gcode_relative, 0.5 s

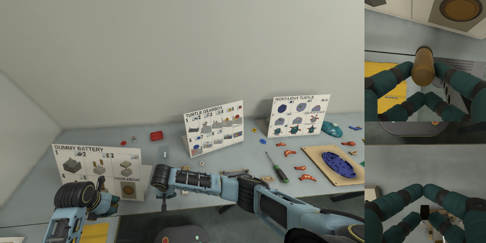R 304 57 68, 1 1 -100, -1 100 1, 0, tips 19 -9 129, 19 5 129, -19 11 131, -19 -13 131. L 250 289 126, 0 0 -100, 10 -99 0, 16, tips 18 14 131, 19 -18 131, -19 -6 127, -19 5 128. Base. Camera 132 -5 742, 70 -5 -72, -8 -100 0

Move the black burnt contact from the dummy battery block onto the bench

T1 G91 G1 X-7.9 Y-6.7 Z-28.6
T2 G91 G1 X0.0 Y0.0 Z0.0 A0.0 B0.0 C0.0 S1.3
